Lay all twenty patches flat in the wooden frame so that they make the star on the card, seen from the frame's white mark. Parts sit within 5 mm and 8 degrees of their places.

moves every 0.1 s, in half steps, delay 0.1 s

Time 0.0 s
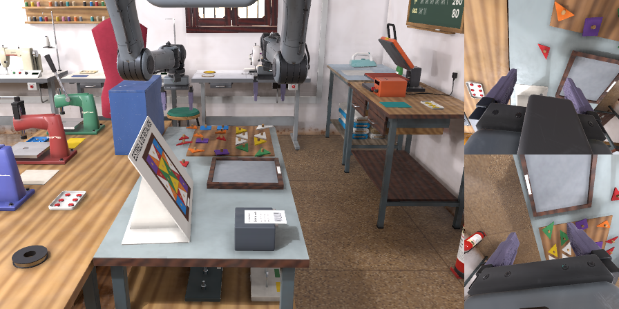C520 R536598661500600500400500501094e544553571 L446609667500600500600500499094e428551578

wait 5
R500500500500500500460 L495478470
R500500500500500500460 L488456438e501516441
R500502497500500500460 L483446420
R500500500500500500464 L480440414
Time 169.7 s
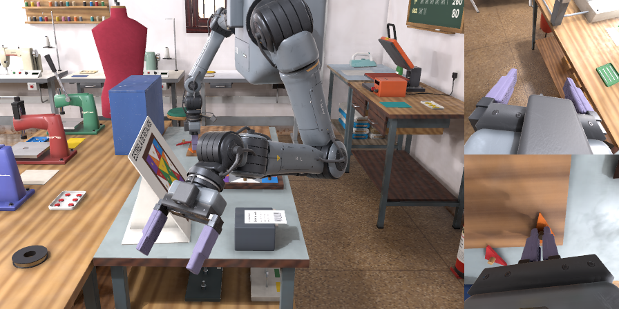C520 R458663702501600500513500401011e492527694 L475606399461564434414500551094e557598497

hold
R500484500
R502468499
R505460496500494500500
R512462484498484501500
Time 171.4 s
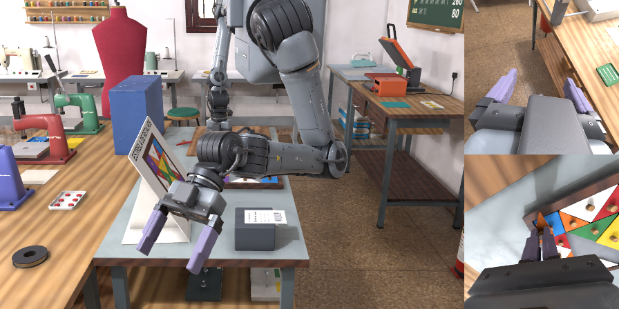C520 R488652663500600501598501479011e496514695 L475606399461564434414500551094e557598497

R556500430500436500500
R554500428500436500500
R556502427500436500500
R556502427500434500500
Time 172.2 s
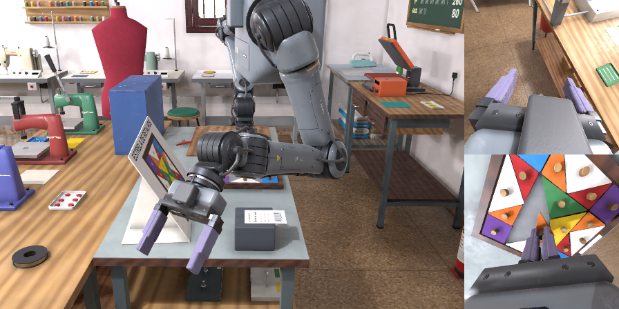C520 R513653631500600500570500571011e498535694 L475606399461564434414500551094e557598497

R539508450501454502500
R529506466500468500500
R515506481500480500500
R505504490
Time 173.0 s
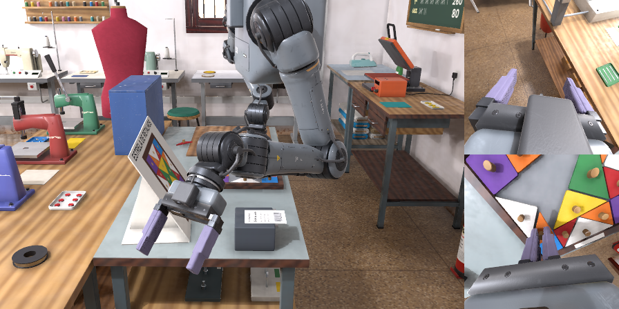C520 R522655618499600501538500593011e504552689 L475606399461564434414500551094e557598497

R499510498
R499520498
R499524498
R500524497
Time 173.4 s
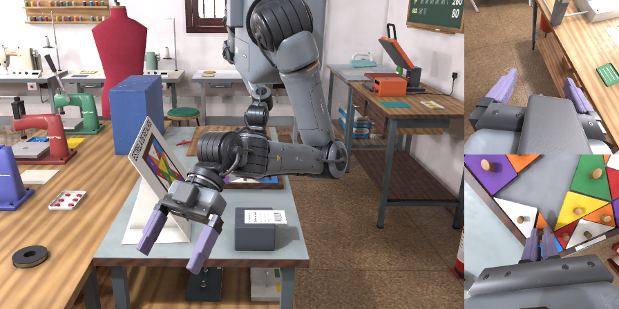C520 R522657618499600501537500593011e504553688 L475606399461564434414500551094e557598497

R503518497
R503510497
R502504496
R500502497498500501519
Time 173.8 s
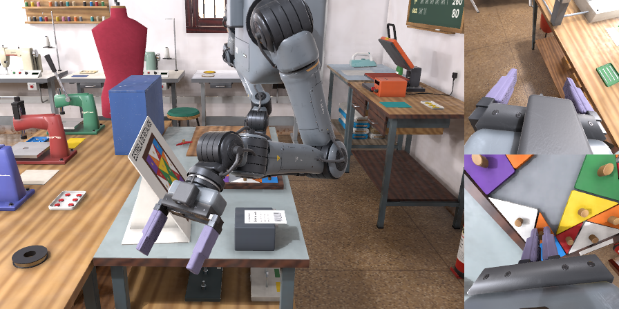C520 R522661617499600501537500593011e504556687 L475606399461564434414500551094e557598497

hold
hold
hold
hold
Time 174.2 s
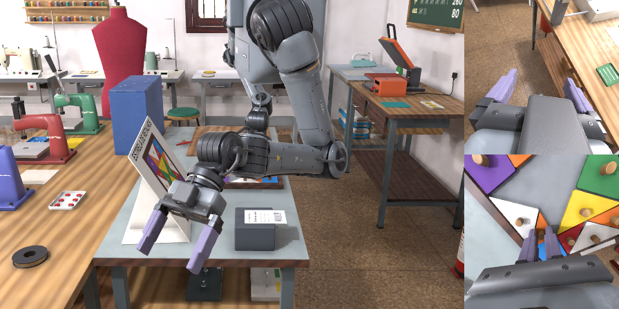C520 R522662617499600500538501593025e504556687 L475606399461564434414500551094e557598497

hold
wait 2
R500488500
R500476503
R494472511500502500500
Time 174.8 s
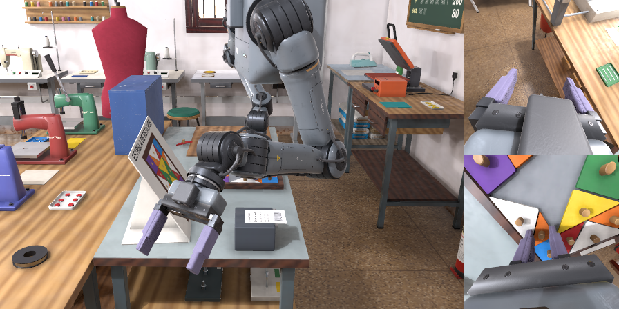C520 R522661617499600500537501593030e504556687 L475606399461564434414500551094e557598497

R484472522500504500500
R464478547500506500500
R449486572500510500500
R438490589500512500500
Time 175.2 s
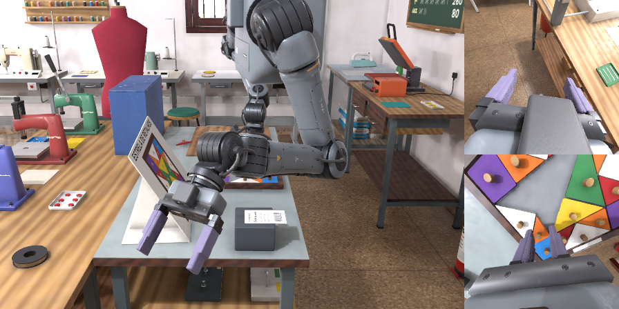C520 R519655623499600500540501592030e502546691 L475606399461564434414500551094e557598497

R436494596499512498500
R433498599500512497500
R431500600502514499500
R431500598500514500500
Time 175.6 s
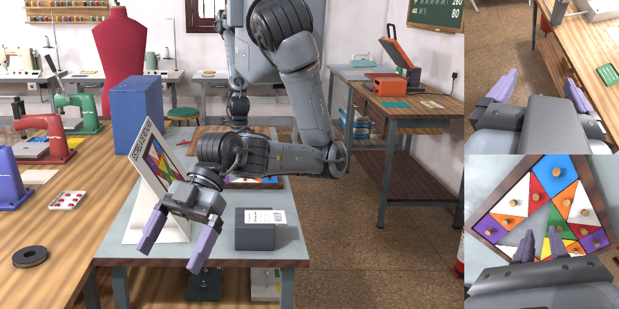C520 R504654644499600500548500588030e496524695 L475606399461564434414500551094e557598497

R433500596500512500500
R431500598500512500500
R430500599500512500500
R433500599500512500500
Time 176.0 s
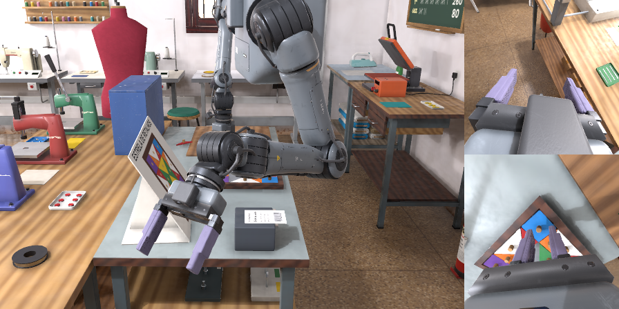C520 R489654666499600500557500582030e495513695 L475606399461564434414500551094e557598497

R431500598500514500500
R433500596500514500500
R431500598500512500500
R431500598502512499500
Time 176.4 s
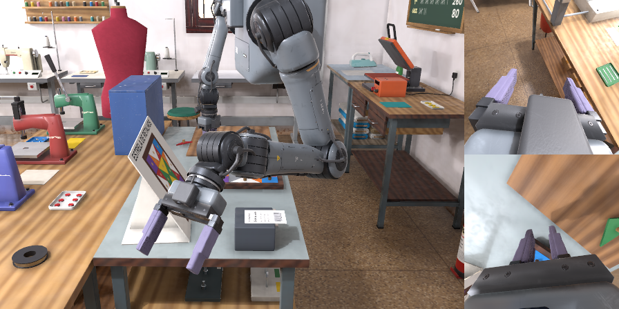C520 R474654688499600500565501576030e495511695 L475606399461564434414500551094e557598497

R431500598502512499500
R431504598500512500500
R433508596500512500500
R436512594502512499500
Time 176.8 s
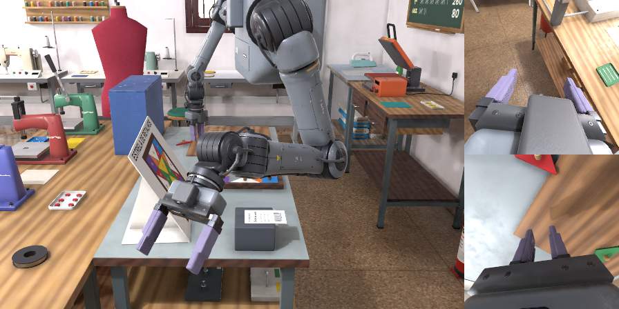C520 R458654710500600500572500569030e493519695 L475606399461564434414500551094e557598497

R441516587502512499500
R452514569501510502500
R466512549501506502500
R483508529
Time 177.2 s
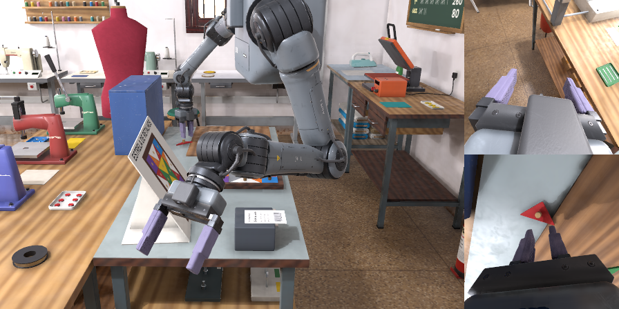C520 R445657728500600499578501562030e488537691 L475606399461564434414500551094e557598497

R492504512
hold
hold
hold
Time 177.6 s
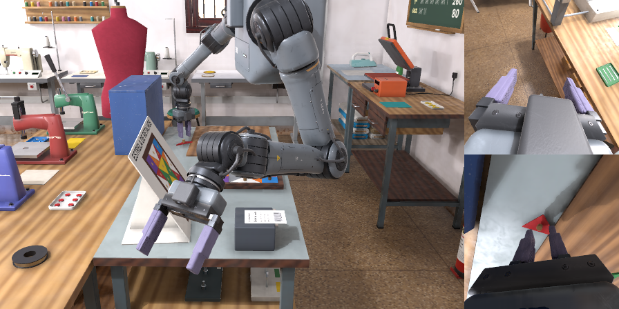C520 R443658732500600500579500562030e484542689 L475606399461564434414500551094e557598497

R501498504502496499500
R504492510499486498500
R507490520499468498500
R510490526497454497500
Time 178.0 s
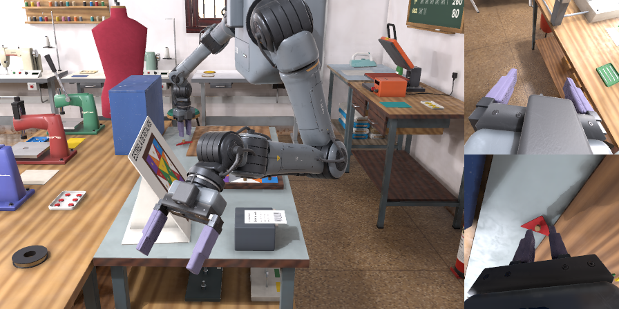C520 R444657734501600499573500568030e483542688 L475606399461564434414500551094e557598497

R511492525495446497500e471510485
R509494522496440498500e471514485
R506496519496438498500e472520480
R505500512495438497500e470520478
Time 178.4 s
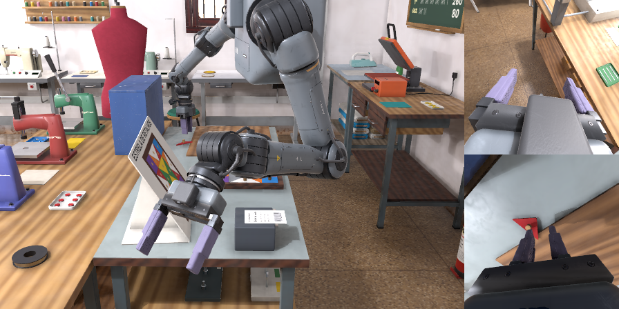C520 R446655740503600497538501593030e478545686 L475606399461564434414500551094e557598497

R497500503493438498500e477514483
R495500497494438500500
R493502492494438500500
R492504485493438498500
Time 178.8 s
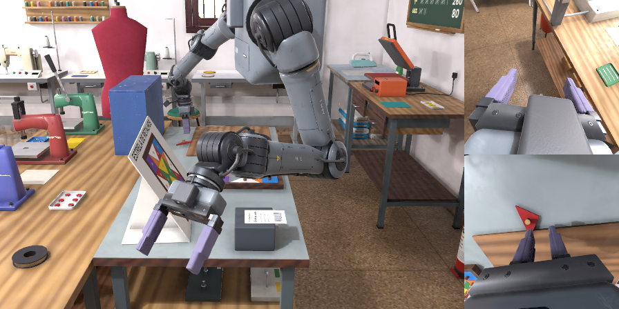C520 R445655740506600495490506599030e473547682 L475606399461564434414500551094e557598497

R487506477492442499500
R486506475493446501500
R487506479494456500500
R491504484496470501500
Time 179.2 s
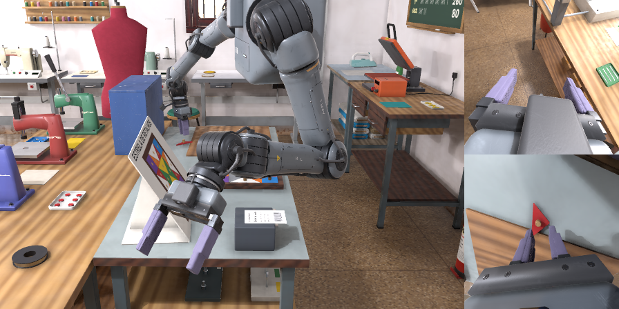C520 R443656735509599493449511585030e471546682 L475606399461564434414500551094e557598497

R492504488496484501500
R497502497499494498500
R500502497500498500500
hold
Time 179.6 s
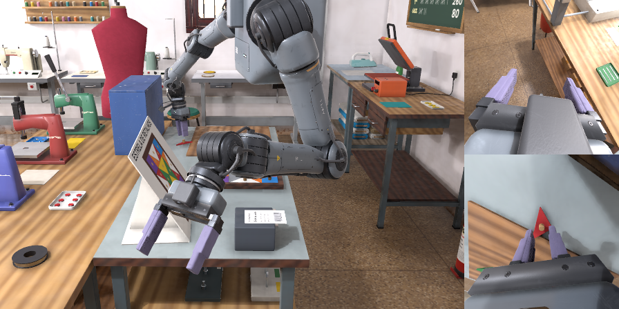C520 R441657733510599492439513579030e469546681 L475606399461564434414500551094e557598497

hold
hold
R499500498499494498500
R498498501499486496500
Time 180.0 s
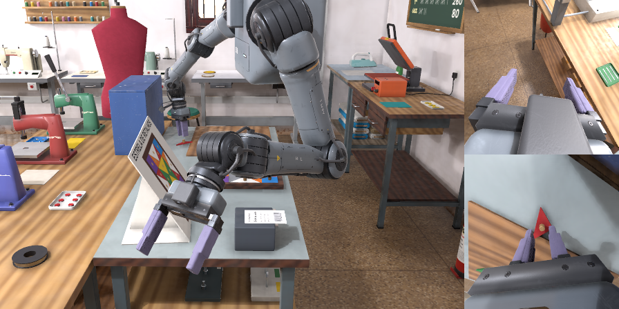C520 R442657733510599492439513578030e470546681 L475606399461564434414500551094e557598497

R496498501496480493500
R496500498495478491500
R497504497498484494500
R502508499499492498500
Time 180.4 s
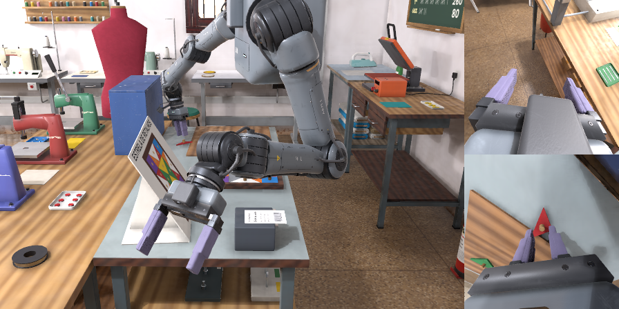C520 R441657733517598491429518568030e466551676 L475606399461564434414500551094e557598497

R506516500
R504526499
R503530497
R503526497
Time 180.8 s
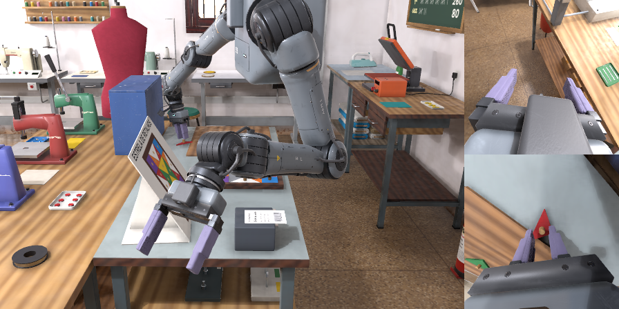C520 R441661733517598491428519566030e467556674 L475606399461564434414500551094e557598497

R503514500
R501504502500500500500
hold
R500502500500500500470
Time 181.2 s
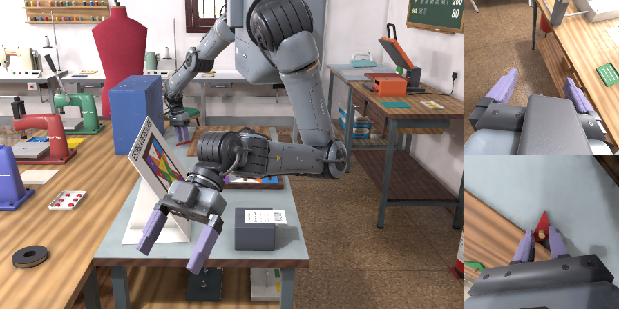C520 R442664732517598491428519566030e468561672 L475606399461564434414500551094e557598497

hold
R502502499
hold
hold
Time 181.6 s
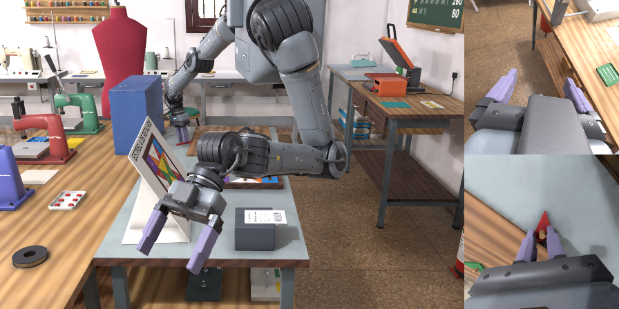C520 R442664732517598491428519566016e469561672 L475606399461564434414500551094e557598497

hold
hold
hold
R498482501
R500464500e482460513
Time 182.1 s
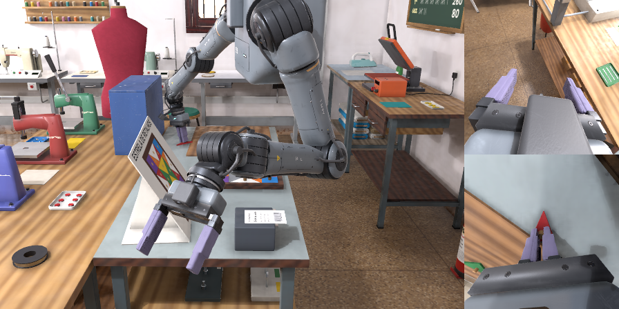C520 R442664732517598491428519566011e469561672 L475606399461564434414500551094e557598497

R506454495
R517456477500498500500
R527468458500494500500
R529478445498492501500e572426564
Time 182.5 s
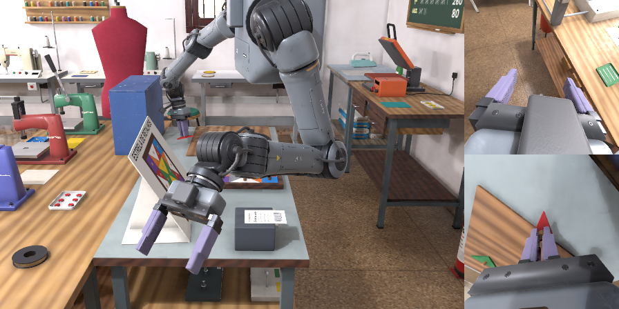C520 R444655729516598492427518566011e468546680 L475606399461564434414500551094e557598497

R531484438498492501500e573444547
R536488429500490503500
R542492415500488506500
R552496404498488504500
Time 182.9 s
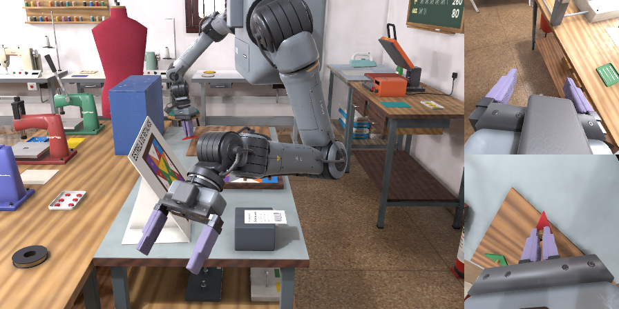C520 R452652714515599493421516560011e485531692 L475606399461564434414500551094e557598497

R558500396498488504500
R559502392500486506500
R558500390500486506500
R557500392498486504500
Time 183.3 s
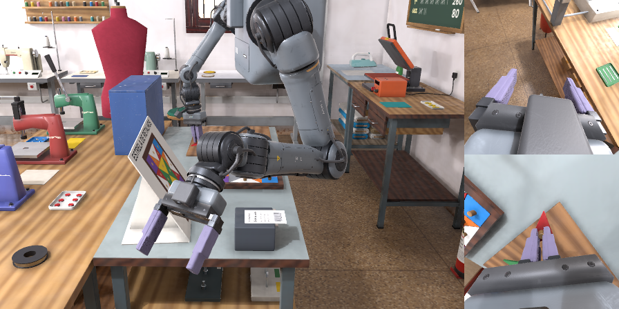C520 R464652691512599495415513551011e495520695 L475606399461564434414500551094e557598497

R558500393500486503500
R558500393501486504500
R558500393501486504500
R559502395500486503500
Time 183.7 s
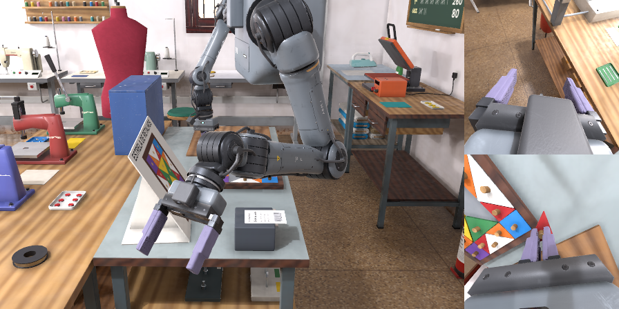C520 R477652667509600497410509542011e498517696 L475606399461564434414500551094e557598497

R556502395500486503500
R555502393501486504500
R558506393501486504500
R558508396501486504500
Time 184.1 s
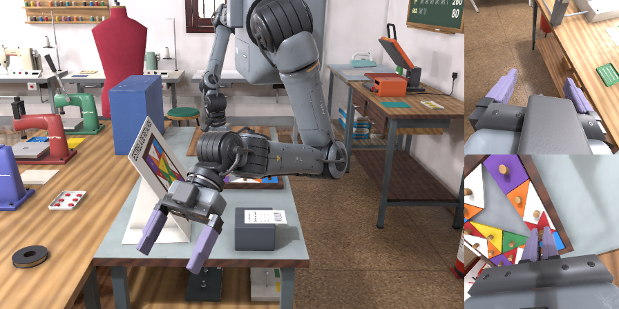C520 R490652643506600499405506532011e495523695 L475606399461564434414500551094e557598496

R555510402501488504500e466576479
R545510418501490504500e465572475
R531510438500492503500e476560476
R519508462500494500500
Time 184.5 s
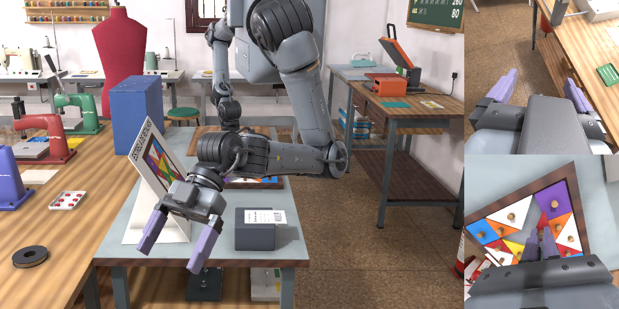C520 R501654623503600500403503523011e487539691 L475606399461564434414500551094e557598496

R511504482
R503502495
hold
hold
hold
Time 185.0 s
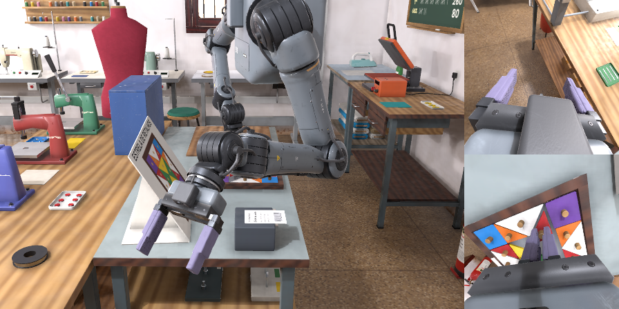C520 R503655619503600500402503522011e486545688 L475606399461564434414500551094e557598497

R498510501
R498518501501500502500
R500524500
R500524497
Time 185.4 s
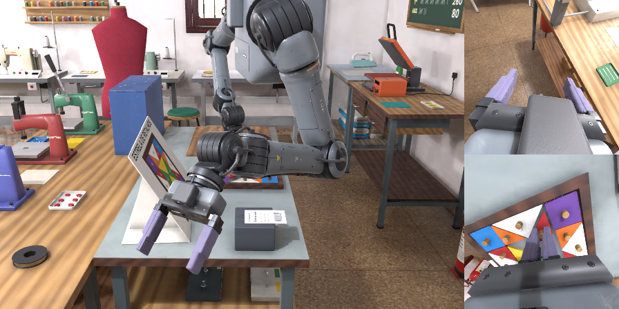C520 R503658620503600501402502522011e485546688 L475606399461564434414500551094e557598497

R499518496
R496510493
R498506494
R497502497500500500519
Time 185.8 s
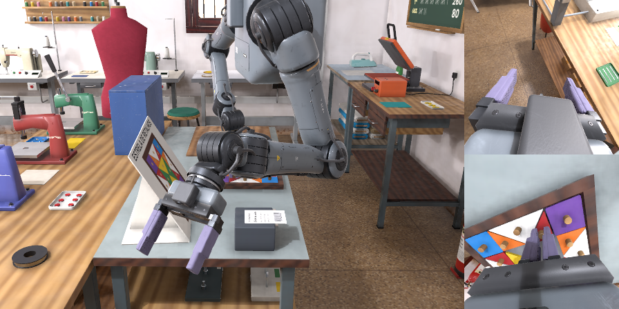C520 R502661619503600501402502522011e484550686 L475606399461564434414500551094e557598497

hold
hold
hold
hold
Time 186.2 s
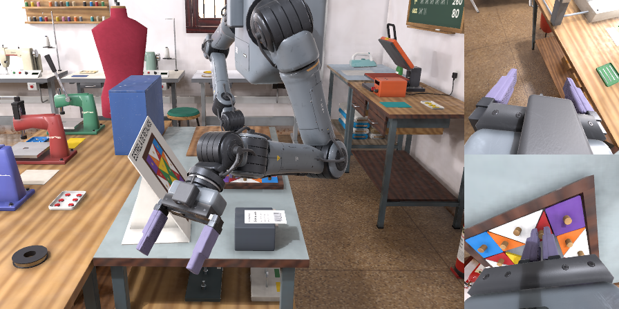C520 R502661618503600501402502522016e484550686 L475606399461564434414500551094e557598497

hold
hold
hold
R500488500
R500476503
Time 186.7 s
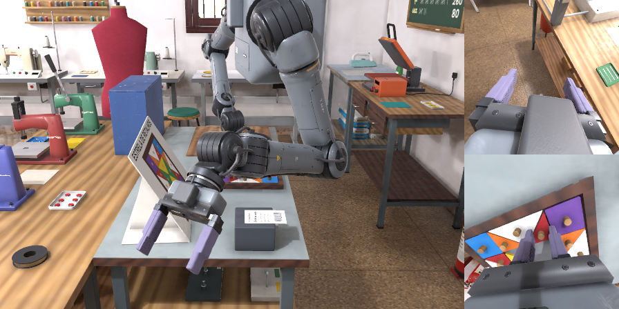C520 R502662618503600501402503522030e484550686 L475606399461564434414500551094e557598497

R501470513500502500500
R504470526500506500500
R506478556500512500500
R510486584500516500500
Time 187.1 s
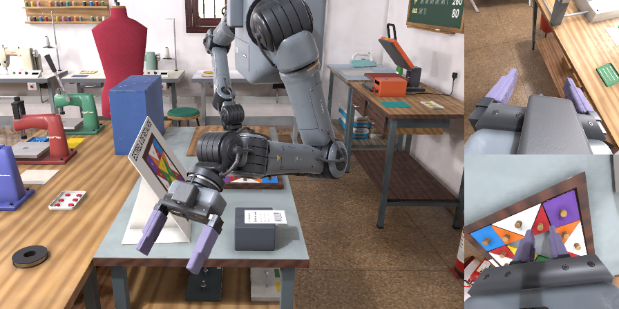C520 R502656621503600501403502524030e486544689 L475606399461564434414500551094e557598497

R513490603500520503500
R513496611500524503500
R511500613498524501500
R513500611500524500500
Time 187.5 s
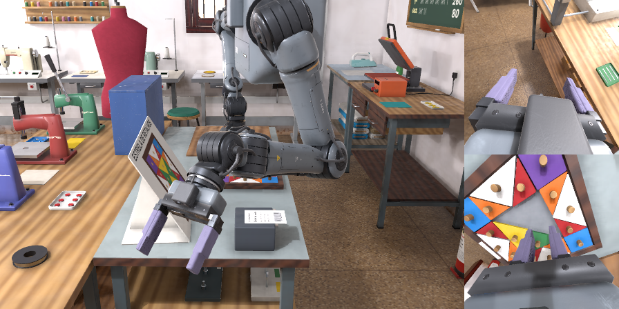C520 R505653643502600501408502538030e496525695 L475606399461564434414500551094e557598497

R514498613501524502500
R514498613501524502500
R512500614500524500500e521462500
R512502614498524501500
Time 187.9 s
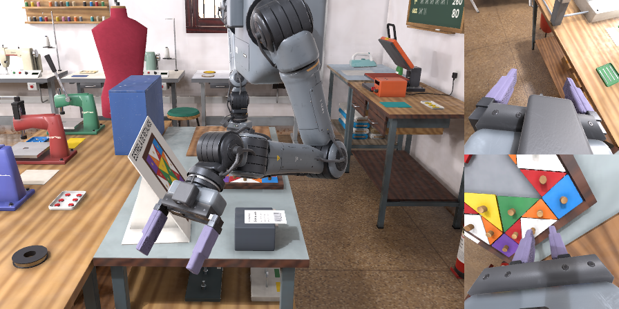C520 R508653668501600500416501555030e501512696 L475606399461564434414500551094e557598497

R513504611500524503500
R514508610501524502500
R513512606500522500500
R512514599500520500500
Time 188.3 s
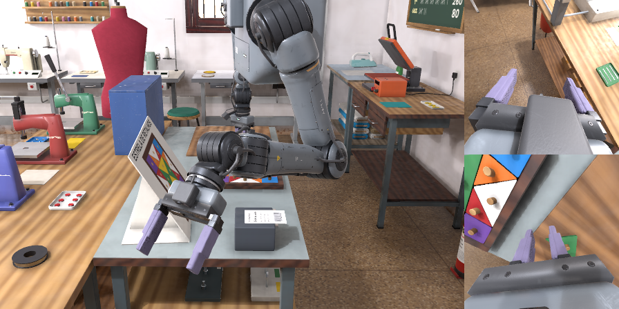C520 R511654693500600500428500570030e503509696 L475606399461564434414500551094e557598497

R509514580501516502500
R506512556501512502500
R504508531
R501504513500502500500
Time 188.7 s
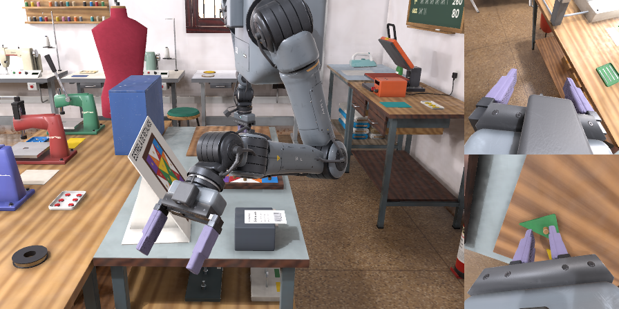C520 R513657711500600500438500578030e502514696 L475606399461564434414500551094e557598497

hold
R500500500
hold
hold
R500510500
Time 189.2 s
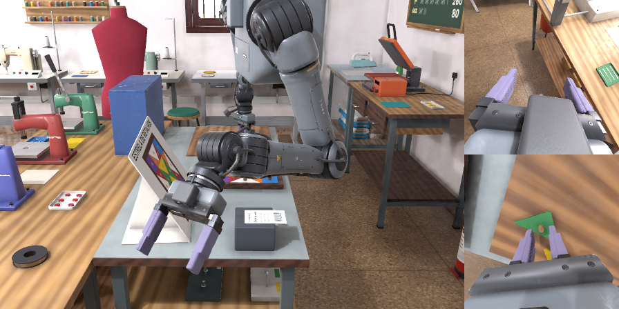C520 R513658713500600500439500579030e501515696 L475606399461564434414500551094e557598496

R499520498
R500524497
R500524500
R500516500
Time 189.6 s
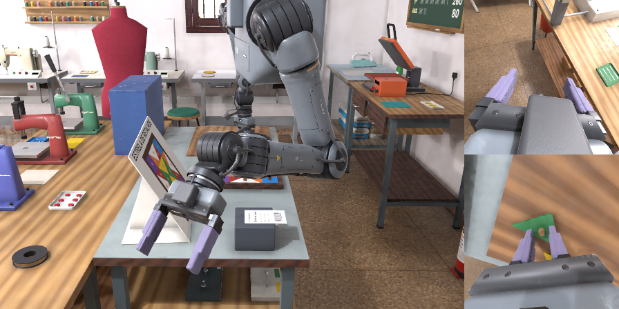C520 R513662712500600499439500579030e500519696 L475606399461564434414500551094e557598496

hold
hold
R500500500500500500470
hold
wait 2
